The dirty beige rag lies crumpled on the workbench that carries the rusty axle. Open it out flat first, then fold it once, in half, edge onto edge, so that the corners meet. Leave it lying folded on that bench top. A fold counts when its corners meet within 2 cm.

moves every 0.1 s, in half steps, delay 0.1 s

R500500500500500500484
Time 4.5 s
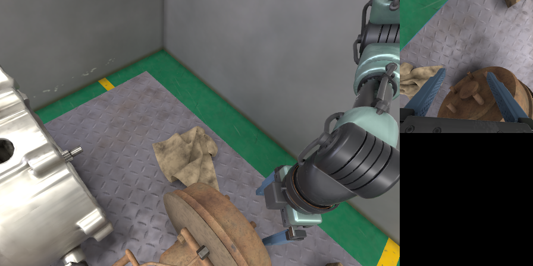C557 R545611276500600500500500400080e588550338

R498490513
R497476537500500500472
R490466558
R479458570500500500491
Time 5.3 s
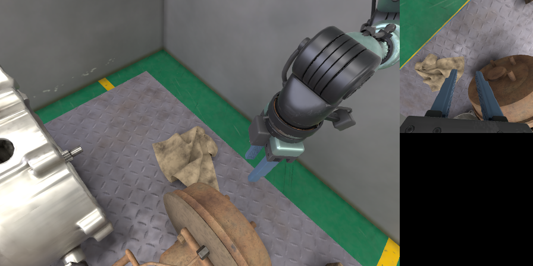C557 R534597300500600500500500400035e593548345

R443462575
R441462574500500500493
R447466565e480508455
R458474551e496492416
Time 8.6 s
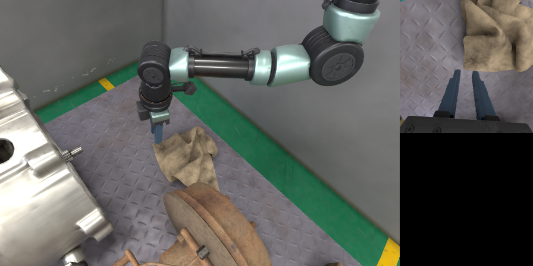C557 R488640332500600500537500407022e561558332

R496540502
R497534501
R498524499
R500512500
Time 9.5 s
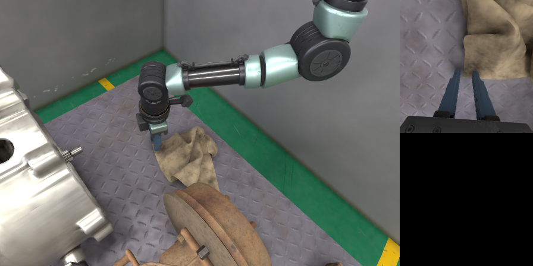C557 R487649333500600501537501407022e558559335

R500508500
R500508500
R500510500
R500500500
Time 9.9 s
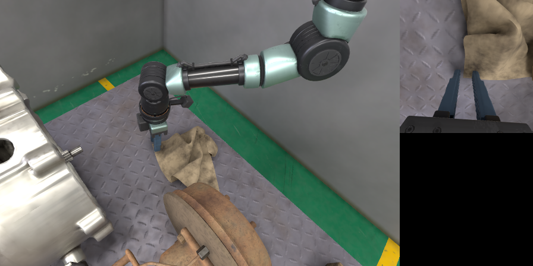C557 R487650333500600499536499407022e558559335

hold
hold
hold
hold
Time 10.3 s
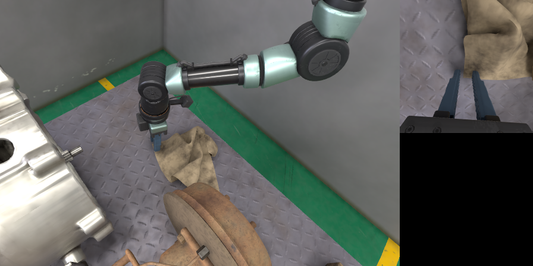C557 R487650333500600499536499407022e558559335

hold
R499504497
R499506497501498498478
hold
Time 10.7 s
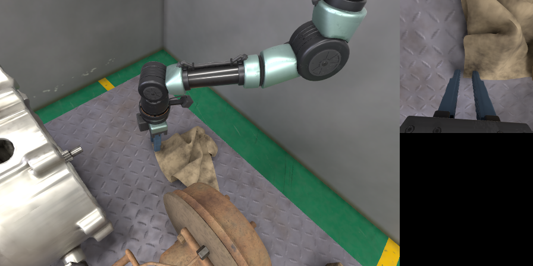C557 R487650333500600500537500407021e557559336

hold
hold
hold
hold
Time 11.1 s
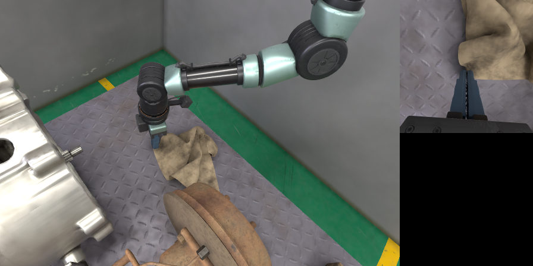C557 R487650332500600500537500407001e557559336

hold
R493478503501496503500
R485450504502492504500
R475426505501490506500
R468410508500488507500
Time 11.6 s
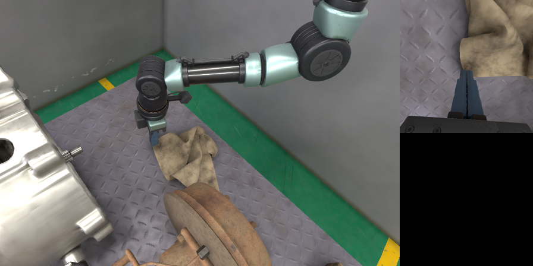C557 R485642333498600501541501409000e559559335

R460408509500486507500
R452412511501486506500
R445418511501486506500
R439430512502486508500
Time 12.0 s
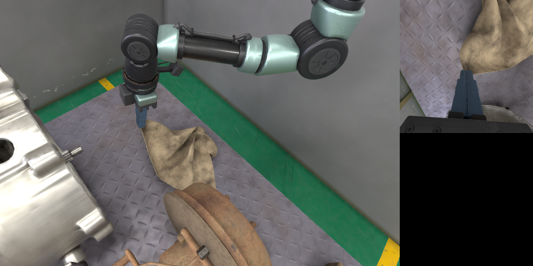C557 R475622335493600501550504413000e554559339

R435464514502486508500
R432500515500484507500
R428534517500486507500
R427558516502486508500
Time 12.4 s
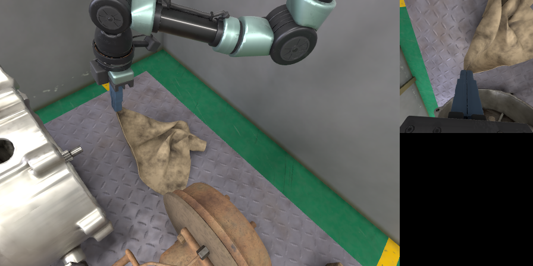C557 R461617338487599500559508420000e542559348

R432566515503488507500
R441566513503490507500
R452562511500492507500
R460558509499492504500
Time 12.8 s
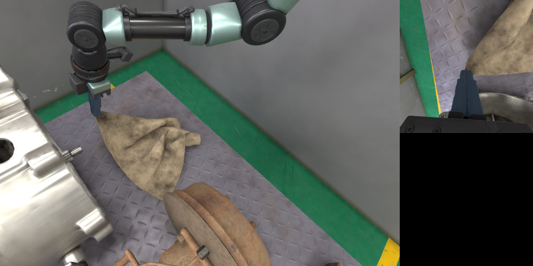C557 R446631341483599501565512425000e529556355

R464556507499494504500e450478517
R467554507501494506510
R473544508502496504508
R479534505501498503516
